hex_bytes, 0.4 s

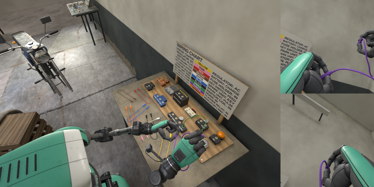R 185 515 266, 83 13 54, 14 -99 1, 1, tips 17 35 106, 18 57 109, 7 45 63, -10 43 56, -22 42 51. L 128 660 332, 73 16 -66, -63 54 -56, 0, tips 18 -35 106, 19 -56 107, 7 -45 63, -10 -43 56, -22 -41 51. Base. Camera 984, -6 72 69, 100 8 0

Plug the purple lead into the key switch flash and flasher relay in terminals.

8BEB087EB5157E854AFFF8008008008008008008008008008008008008008008005DD9EE966736A353D9FEF800800800800800800800800800800800800800800800800800800
